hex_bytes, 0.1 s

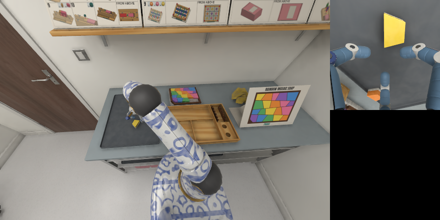R -193 683 455, 0 100 0, -60 0 80, 53, tips 0 -35 137, 30 18 136, -30 17 136. Base. Camera 744, 0 79 61, 100 0 0

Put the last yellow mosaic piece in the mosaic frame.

85780681C8037F98239FD800800800800800800800800800800800800
